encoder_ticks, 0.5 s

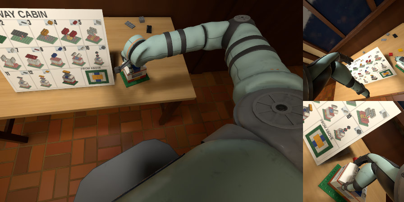R joints 70 61 -73 117 62 -89 111, 517 -178 790, -1 -3 -100, 100 -7 -1, 57, tips 12 5 104, 17 74 105, 4 75 104. L joints 150 49 -94 99 131 -95 109, 466 4 1179, 0 0 -100, -100 0 0, 81, tips 13 10 103, 18 -89 104, 3 -90 105. Torso joints 176. Base. Head -30 55. Camera 156 -36 1270, 31 -29 -91, -49 -87 11
2847,2739,1217,3382,2749,1038,3309,57,12,5,104,17,74,105,4,75,104,3756,2607,978,3178,3542,964,3283,81,13,10,103,18,-89,104,3,-90,105,176,0,0,2048,1706,2674

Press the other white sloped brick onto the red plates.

2859,2744,1200,3390,2751,1042,3319,63,12,1,104,17,77,105,4,78,104,3762,2609,978,3181,3546,961,3286,81,13,10,103,18,-89,104,3,-90,105,176,0,0,2048,1708,2673
